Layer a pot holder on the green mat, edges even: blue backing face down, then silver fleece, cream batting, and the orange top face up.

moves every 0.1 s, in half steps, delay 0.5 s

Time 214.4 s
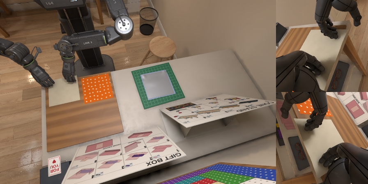C566 R384689349489599512571516431045t513511604i518568605m503568605r490568602l477570592e302628381 L415688358504599516524484596045t513489605i517432605m503432605r489431602l477430592e491631395

R500488503i500499500 L500488503
R500488503496500498500m500499500 L500488503496500501500
R502490506492502493500i500500499 L501490504491498502500i500499500
R502496506487504490500m500499499 L504494505484496502500
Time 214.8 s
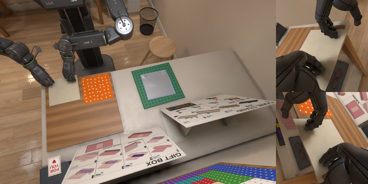C566 R384689350489599512570516431046t513511604i518569606m503569606r490568602l477570592e301628382 L415688359504599516524484596045t513490605i517433605m503432605r489431602l477430592e491632395

R503498507483504485500 L505498506478494502500
R502500506479506483500 L506500508474494503500
R501500507478506482500 L505500509471494505500e510514513
R501500507475508482500 L505502509468492505500
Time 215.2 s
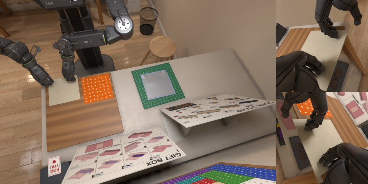C566 R384687350489599511571516431045t513511604i518568606m503569606r490568602l477570592e301627382 L414687359504599516524484596045t513489605i518433605m503431605r489431602l477430592e491630394

R501502507474508480500 L505504509467492503500
R502504509473508478500 L505504509464492503500
R501504507471508477500 L505506509463492504500
R501504507467510475500 L499504508459492507500e503574552
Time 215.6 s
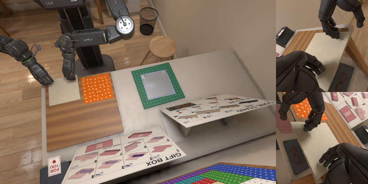C566 R384687350496600503569504428045t513511604i518568605m503568605r490568602l477570592e299627385 L415687359503600505522495598045t513490605i518432605m503431605r489431602l477430592e493631395

R499506508466510473500 L502506509457490507500e498614591
R499506508465510472500 L503508507455488505500e492624609
R499508508462510472500 L507510509453488505500m500501500e488608607
R500512510462510472500 L507512509450488504500e485586594
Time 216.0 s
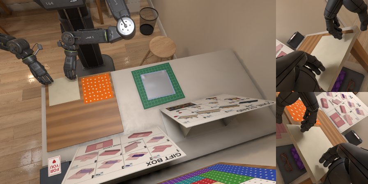C566 R385688351507599488566487426045t513511604i518568605m503568605r490568602l477570592e296627390 L416687360501599487517513598045t513489605i518432605m503431605r489431602l477430592e494635398

R501514507461512470500 L505514509450488504500e482572583
R501516507463512470500 L503516507453488505500e477562577
R501516507465510472500e512546537 L501516507455490505500e473554572
R499514508467510475500 L501516507458490505500e472546568
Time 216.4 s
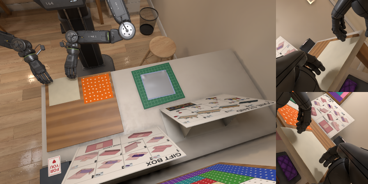C566 R385688351520593470558465427045t513511604i518568605m503568605r490568602l477570592e293630396 L415688360499594465512535593045t513489605i518432605m503431605r489431602l477430592e494648408

R501512507471508480500 L499514506464492503500e472540561
R501508504476506483500 L499512506471494502500e474532551
R502506503483504488500 L500508503478496502500
R503502500488502492500 L500504500486498501500e484516528
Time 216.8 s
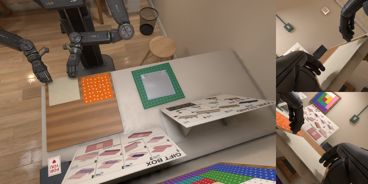C566 R385690351531582451546442433045t513511604i518568605m503568605r490568602l477570592e293636403 L416690360500582442505558582045t513489605i518432605m503432605r489431602l477430592e492661422

R503500498 L502502496
R505500493 L502500496e489510522
R507498492500500500500 L502498493
R507496492 L502498493e493508513
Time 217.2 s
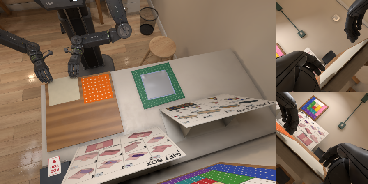C566 R385692351537569438536428441045t513511604i518568605m503568605r490568602l477570592e295642407 L416691360501570428500572570045t513489605i518432605m503432605r489431602l477430592e488667432

R505496493501500502500 L504498492501500502500
L503498495
hold
L503498500500500500500
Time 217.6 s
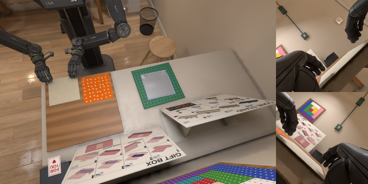C566 R385692350539566436534425443045t513511604i518568605m503568605r490568602l477570592e297644408 L416692359501566425500575566045t513489605i518432605m503432605r489431602l477430592e486669435

L501498502
hold
hold
hold
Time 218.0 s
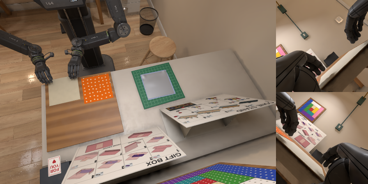C566 R386692349538567436534425443045t513511604i518568605m503568605r490568602l477570592e297644407 L416692358501567425499575567045t513489605i518432605m503432605r489431602l477430592e485670437

hold
R502498503 L504500502
R504498502
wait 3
R502498503t500504500i500497500m500497500r500497500l500496500 L502498503t500497500i500503500m500503500r500503500l500503500
Rt500505500i500495500m500495500r500495500l500494500 Lt500495500i500505500m500505500r500505500l500504500
Ri500495500r500495500 Li500505500m500505500r500505500l500504500
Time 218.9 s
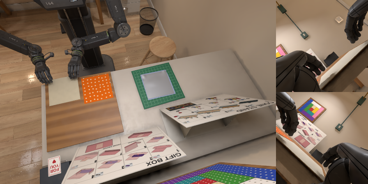C566 R386692349538567436534425443045t513511604i518568605m503568605r490568602l477570592e297645407 L416692358501567425499575567045t513489605i518432605m503432605r489431602l477430592e485670437

R502498503t500504500i500495500m500495500r500495500l500494500 L502498503t500495500i500505500m500505500r500505500l500504500
Rt500504500i500496500m500495500r500495500l500494500 Lt500496500i500506500m500505500r500506500l500505500
Ri500496500r500495500l500495500 Lt500496500i500506500m500505500r500506500
Rt500503500i500496500m500495500r500495500l500495500 Lt500496500i500506500m500505500r500506500l500505500
Rt500504500i500496500m500496500r500495500l500495500 Lt500495500i500506500m500505500r500506500l500505500
